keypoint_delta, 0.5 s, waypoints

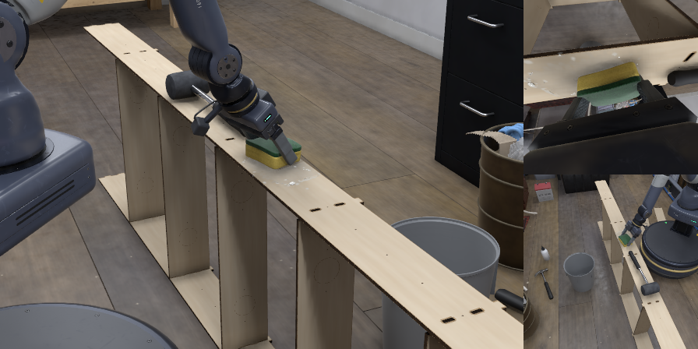R 13 565 1364, 42 84 33, -62 0 78, 81. Camera 1078, -1 41 91, 100 1 0

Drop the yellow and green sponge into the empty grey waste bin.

R535500430497501504502500497
